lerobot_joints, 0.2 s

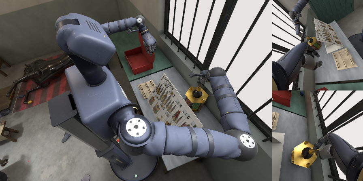R joints 77 39 -83 94 74 -54 10, 591 -90 1055, -1 0 -100, 69 73 -1, 0, tips 10 40 123, 25 47 124, 10 57 126, -9 40 62, -21 39 56. L joints 83 71 -80 97 125 -75 -68, 471 297 1127, 0 -7 -100, -1 100 -7, 7, tips 16 -31 125, 15 -62 126, 6 -44 75, -10 -40 66, -22 -39 60. Torso joints 814. Base. Camera 52 -373 1733, 21 57 -79, 85 -51 -14
{"right_j1.pos": 76.9, "right_j2.pos": 38.7, "right_j3.pos": -82.6, "right_j4.pos": 93.5, "right_j5.pos": 74.1, "right_j6.pos": -53.5, "right_j7.pos": 9.7, "right_grip.pos": 0, "right_thumb_x.pos": 10.2, "right_thumb_y.pos": 40.2, "right_thumb_z.pos": 122.8, "right_index_x.pos": 25.0, "right_index_y.pos": 46.8, "right_index_z.pos": 123.7, "right_middle_x.pos": 10.2, "right_middle_y.pos": 57.2, "right_middle_z.pos": 125.6, "right_ring_x.pos": -9.4, "right_ring_y.pos": 40.0, "right_ring_z.pos": 62.4, "right_little_x.pos": -20.7, "right_little_y.pos": 39.5, "right_little_z.pos": 55.9, "left_j1.pos": 82.5, "left_j2.pos": 70.8, "left_j3.pos": -80.5, "left_j4.pos": 96.7, "left_j5.pos": 125.2, "left_j6.pos": -75.4, "left_j7.pos": -68.1, "left_grip.pos": 7, "left_thumb_x.pos": 15.5, "left_thumb_y.pos": -31.0, "left_thumb_z.pos": 124.6, "left_index_x.pos": 15.3, "left_index_y.pos": -62.2, "left_index_z.pos": 125.7, "left_middle_x.pos": 5.9, "left_middle_y.pos": -44.0, "left_middle_z.pos": 74.7, "left_ring_x.pos": -9.7, "left_ring_y.pos": -39.9, "left_ring_z.pos": 66.1, "left_little_x.pos": -21.5, "left_little_y.pos": -39.3, "left_little_z.pos": 59.6, "t1.pos": 813.9, "forward.pos": 0.0, "left.pos": 0.0, "turn_left.pos": 0.0}

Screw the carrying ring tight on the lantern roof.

{"right_j1.pos": 77.0, "right_j2.pos": 38.0, "right_j3.pos": -83.4, "right_j4.pos": 99.0, "right_j5.pos": 57.3, "right_j6.pos": -60.2, "right_j7.pos": 39.5, "right_grip.pos": 0, "right_thumb_x.pos": 20.7, "right_thumb_y.pos": 64.8, "right_thumb_z.pos": 111.2, "right_index_x.pos": 20.6, "right_index_y.pos": 39.1, "right_index_z.pos": 119.6, "right_middle_x.pos": 5.4, "right_middle_y.pos": 39.7, "right_middle_z.pos": 116.3, "right_ring_x.pos": -9.4, "right_ring_y.pos": 39.9, "right_ring_z.pos": 59.8, "right_little_x.pos": -20.7, "right_little_y.pos": 39.5, "right_little_z.pos": 54.0, "left_j1.pos": 82.6, "left_j2.pos": 70.7, "left_j3.pos": -80.5, "left_j4.pos": 96.9, "left_j5.pos": 125.1, "left_j6.pos": -75.3, "left_j7.pos": -67.9, "left_grip.pos": 7, "left_thumb_x.pos": 15.7, "left_thumb_y.pos": -30.1, "left_thumb_z.pos": 124.7, "left_index_x.pos": 15.4, "left_index_y.pos": -62.3, "left_index_z.pos": 125.8, "left_middle_x.pos": 6.6, "left_middle_y.pos": -43.8, "left_middle_z.pos": 73.7, "left_ring_x.pos": -9.8, "left_ring_y.pos": -40.0, "left_ring_z.pos": 65.6, "left_little_x.pos": -20.9, "left_little_y.pos": -39.4, "left_little_z.pos": 58.9, "t1.pos": 814.1, "forward.pos": -0.1, "left.pos": 0.0, "turn_left.pos": 0.0}
